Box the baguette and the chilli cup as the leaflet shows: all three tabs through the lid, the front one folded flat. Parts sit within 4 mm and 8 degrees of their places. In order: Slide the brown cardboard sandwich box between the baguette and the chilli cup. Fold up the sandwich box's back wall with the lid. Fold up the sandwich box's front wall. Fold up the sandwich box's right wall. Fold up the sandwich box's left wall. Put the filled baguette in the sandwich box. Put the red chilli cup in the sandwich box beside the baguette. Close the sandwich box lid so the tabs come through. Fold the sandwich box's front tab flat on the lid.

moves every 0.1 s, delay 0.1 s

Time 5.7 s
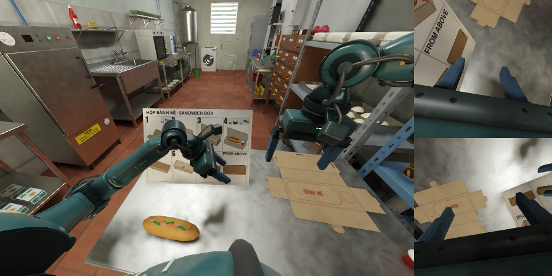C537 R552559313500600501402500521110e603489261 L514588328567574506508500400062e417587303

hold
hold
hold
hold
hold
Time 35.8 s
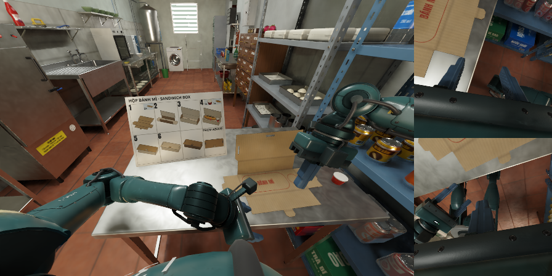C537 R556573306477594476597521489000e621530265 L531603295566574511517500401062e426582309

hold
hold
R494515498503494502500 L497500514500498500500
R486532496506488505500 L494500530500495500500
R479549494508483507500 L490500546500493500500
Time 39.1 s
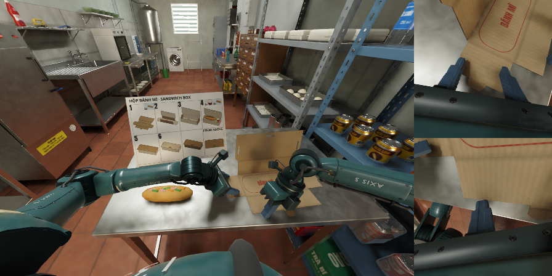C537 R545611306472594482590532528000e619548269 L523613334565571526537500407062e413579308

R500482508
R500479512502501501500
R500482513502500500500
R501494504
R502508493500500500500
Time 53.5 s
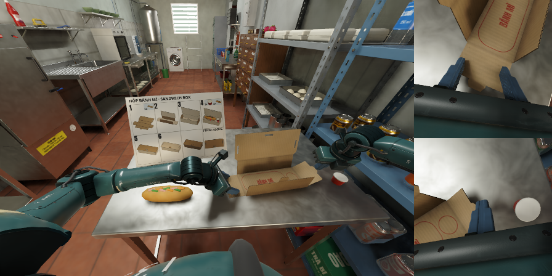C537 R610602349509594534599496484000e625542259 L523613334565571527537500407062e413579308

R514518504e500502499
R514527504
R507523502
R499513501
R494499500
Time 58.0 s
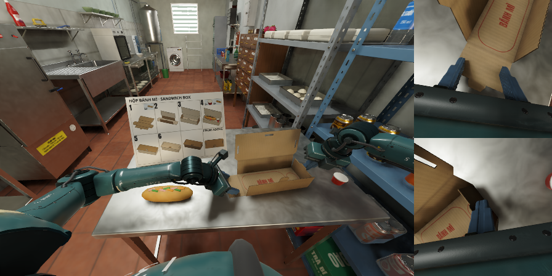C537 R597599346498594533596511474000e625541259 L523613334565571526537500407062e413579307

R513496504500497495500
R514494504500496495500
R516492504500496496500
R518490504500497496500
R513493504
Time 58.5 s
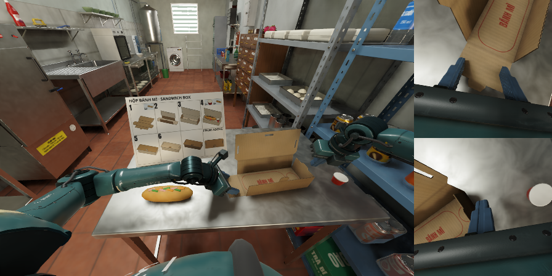C537 R604595348504594533598503480000e626539258 L523613334565571526537500407062e413579307

hold
R501502501500500500500
R500502501
hold
Le504500502
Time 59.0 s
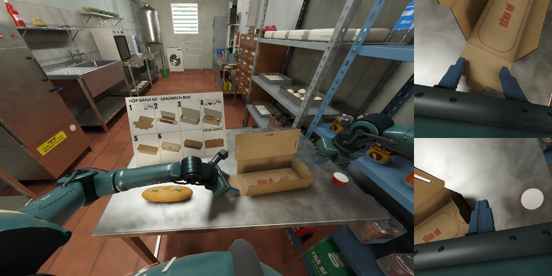C537 R605594348504594534598503480000e626539258 L523613334565571526537500407062e413579307

L499520499e503489509
Le503478515
Le503473517
L500520498e506471518
Le508471517
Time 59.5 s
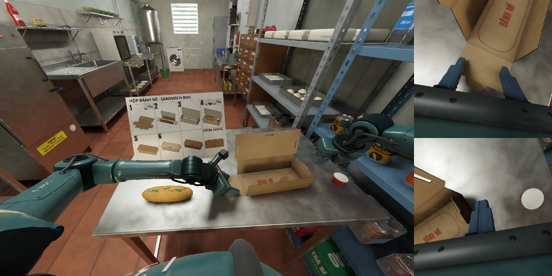C537 R605594348504594534598503480000e626539258 L523613334565572526537501407062e413567314

Le510471516
Le513471515
L500521498e516471514
Le516473512
Le519474511
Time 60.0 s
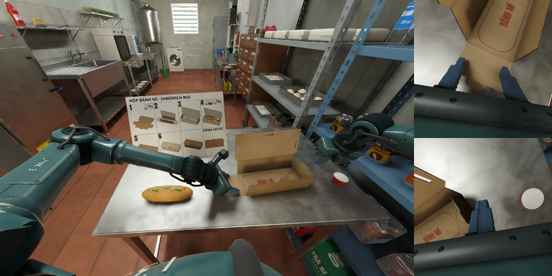C537 R605594348504594534598503480000e626539258 L523613334565572527537501407062e416549321

Le521476510
R501502502 Le520482508
hold
hold
hold
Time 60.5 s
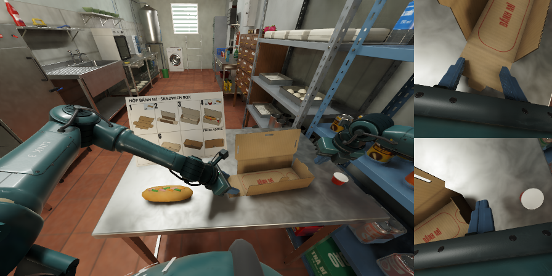C537 R605594348504594534598503480000e626539258 L523613334564572526537501407062e421540324

R501493502 L500513498
R498485501 L500504498
R482482499499504503500 L500496497
R464487495498508507500 L500487497
R451499493498509508500e495497512 L501475499
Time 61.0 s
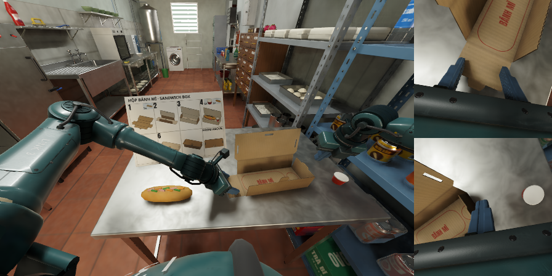C537 R595588346501595532596508473000e625537259 L523609333562574525537500407062e421536323

R450513493498509508500e494501513 L500471501499498501490
R458518494499508507500 L496480502496486502500e502488499
R470515495499506506500 L492493501493473503485e507502502
R484508498 L491500501492466504500e513509505
L491500501492465504490e518506506
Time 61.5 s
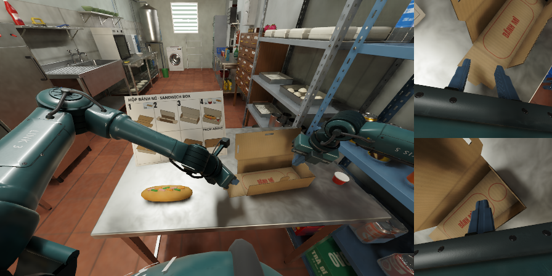C537 R579594344495595531592516463000e623538263 L520602334547580539569495428039e423532324

L490502500492465504500e523507505
L489501500492465504489e523502505
L489501499492464504500
R500499500 L489499499492464504489
L489502497492465505500
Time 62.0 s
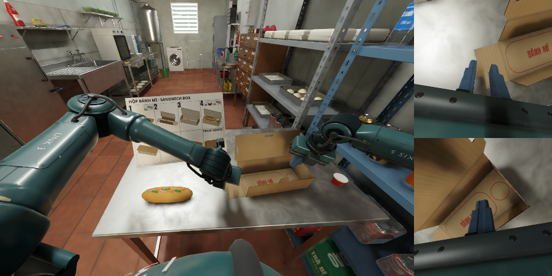C537 R579595344495595531592516463000e622539264 L515603333517587546597493478015e435535326

L489500498492465504493e523502501
L489500496492465504500
L490500496492466504494
L492500496493472504500
L494501497495479503500
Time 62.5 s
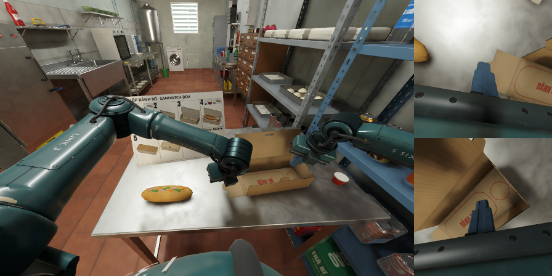C537 R579594344495595531592516464000e622538263 L509602331486593534593501537000e445536326

L497500499498489501500
L499500499499496500500
hold
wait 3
R499500499 L500500501
L500501501
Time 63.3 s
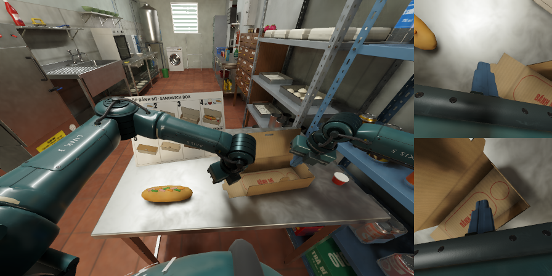C537 R579594344495595531592516464000e622539263 L509602331482594530589503546000e446537326

R500499499 L500501501
hold
R500500500
L500500500
R500508500 L500502501
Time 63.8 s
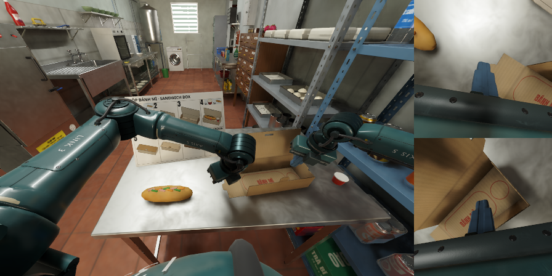C537 R579594343495595531592516464000e623538263 L509602331482594530589503546000e446537326

R500521499 L500507501
R500532499 L500511501
R500535500 L500513501
R500531500 L500515501
R499524500 L501518500
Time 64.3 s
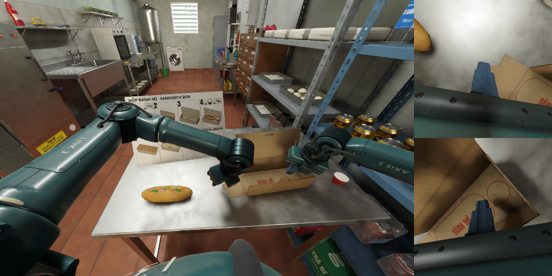C537 R579609343495595530592516464000e622544264 L509608332482594530589503546000e446540326

R499518500 L502518500
R500515500 L502516500
R500514499 L504511501
R500516499 L506506501
R500518499 L506502502
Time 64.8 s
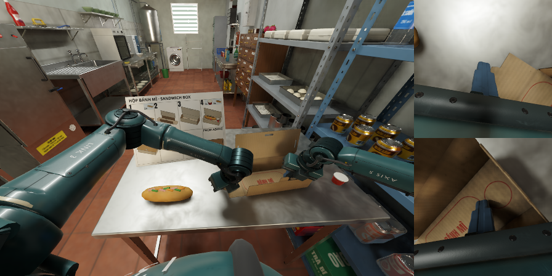C537 R579613344495595532592517464000e622547265 L510614332481594530589503546000e449544327

L505500502
L504497502
R500518499 L503492502
L505486502
L507480503
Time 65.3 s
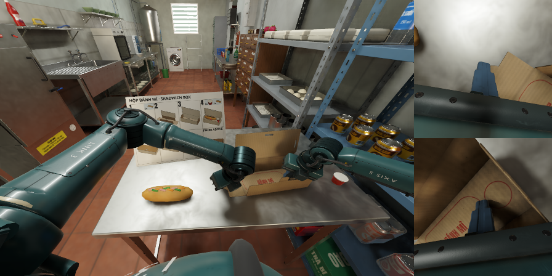C537 R579612344495595532592517464000e622547265 L511611332481594530589503546000e449542327

L511477503
L515476504
L510486503
L496504501
L486520499e487505501
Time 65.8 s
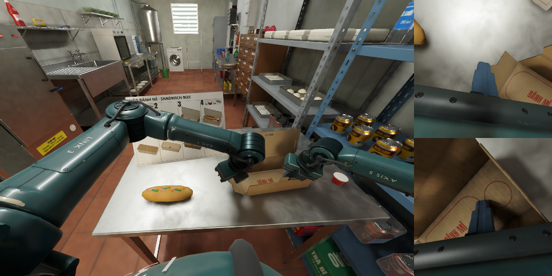C537 R579612344495595532592517464000e622547265 L513603333481594530589503546000e450538327

L486528499
L493523501
L502512502
L508498503
L510487502
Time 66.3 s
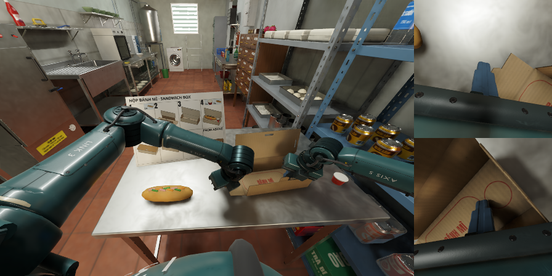C537 R579612344495595532592517464000e622547265 L511611332481594530589503546000e449541327

L512481503
L516480504
L519483504500499499500
L522486505501498496500
L524491505501496493500
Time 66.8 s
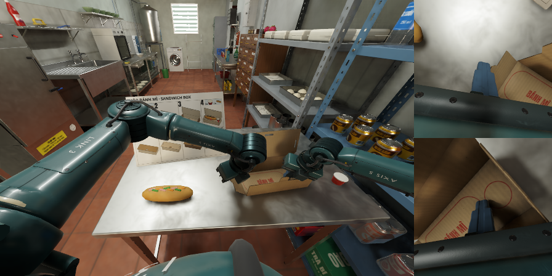C537 R579613344495595532592517464000e622547265 L518601333482594530588501548000e454537327

L525496505502495492500
L526500505502494492500
L527501504501494492500
L525506504501494491500
L522513504501494491500
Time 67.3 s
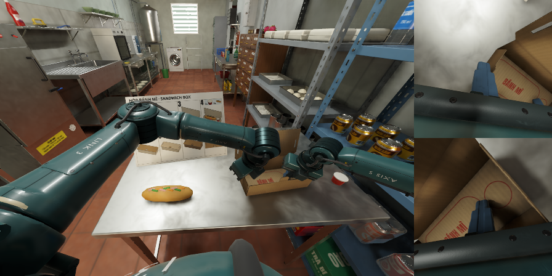C537 R579612344495595532592517464000e622547265 L530600335493595532582487556000e460539325

L518517504501494492500
L515519504501496494500
L512519504501498496500
L510519503500499497500
L508516502500499498500
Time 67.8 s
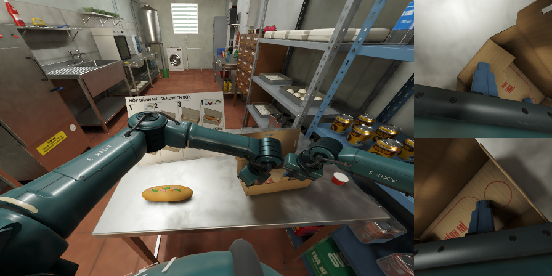C537 R579612344495595532592517464000e622547265 L537609336501594533576478561000e463545324

L506515502500499498500
L504511502
hold
hold
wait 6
L499497502499500501500
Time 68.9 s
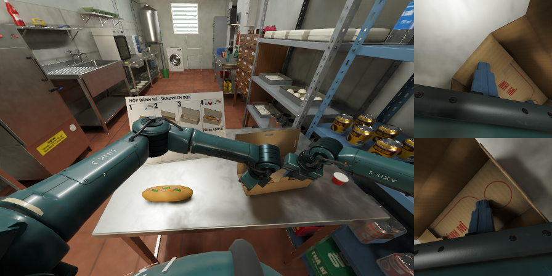C537 R579612344495594532592517464000e622547265 L539612336502594534575477562000e464547324

L497490502499500502500
L493485501500501503500
L491483500500502503500
L488484500499503504500
L486486500498504505500
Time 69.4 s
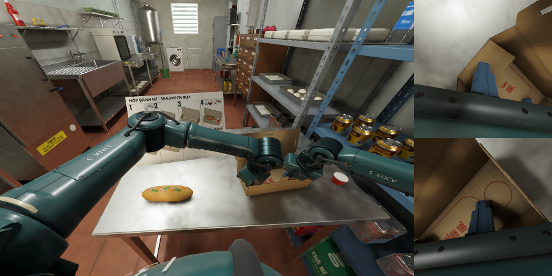C537 R579612344495594532592517464000e622547265 L535605336498594533578480560000e461543325

L486489500499504507500
L487492500499504507500
L489494500499504506500
L489496500498504505500
L489496500498503505500
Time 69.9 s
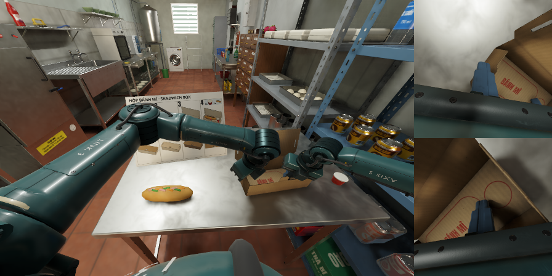C537 R579612344495594532592517464000e622547265 L528600335491594532584490554000e458539326

L488494500499503505500
L485491500499503505500
L483490499499503505500e489489502
L489493500e493490500
Re498504503 L497498501
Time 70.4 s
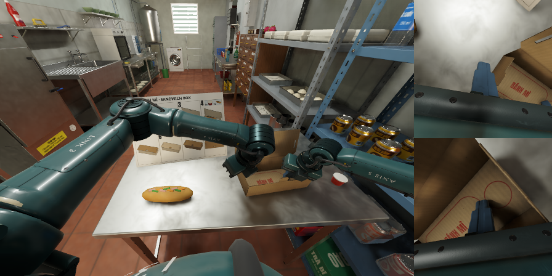C537 R579614344495594532592517464000e622547265 L520596334486594531587497550000e455535326

hold
L501500502
R501517498 L501501501
R501511498 L501493501
R501503498 L499486502500503500514
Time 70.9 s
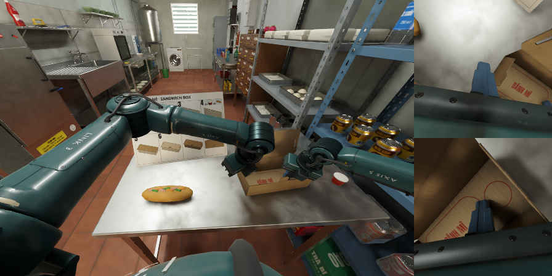C537 R579613344495595532592517464000e622546265 L520594333485594531586497550000e454533326

R501495498 L487489501500514500510
R500485498 L474497498501526500518
R499470500 L468502496502533500500
R499461501 L467503496502534499521
R500460500 L468504496502534499500
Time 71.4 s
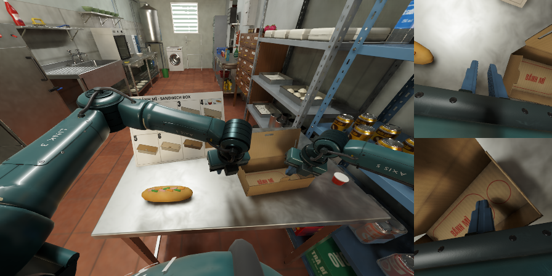C537 R578602343495595531592516464000e622542263 L508592332501593536600496509028e434531326

R504462500499500500517 L467504495502533500513
R519469498499499498500 L468503494502534500500
R537478496498498496535 L468503494502534500511
R550490494498498496500 L468503494502534500500e442500472
R554498495498498496536e509496481 L467503494501534500512e445502467
